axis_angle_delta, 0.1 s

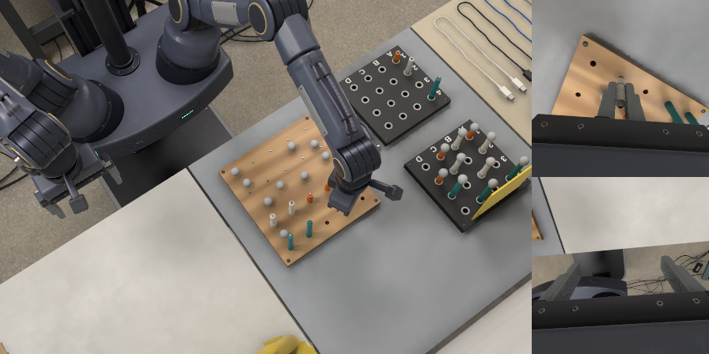R 385 -225 1059, 0 0 -100, 0 -100 0, 110. L 624 216 860, 0 0 -100, 43 -90 0, 11. Base. Camera 939 -141 2063, -36 19 -92, 56 83 -5

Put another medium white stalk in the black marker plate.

right position: 0.0 0.0 0.0; rotation: -0.08 -1.00 0.03 0.1
left position: -0.3 0.7 3.6; rotation: 0.86 -0.50 -0.12 0.3; gripper: 0.0
base: 0.0 0.0 0.0
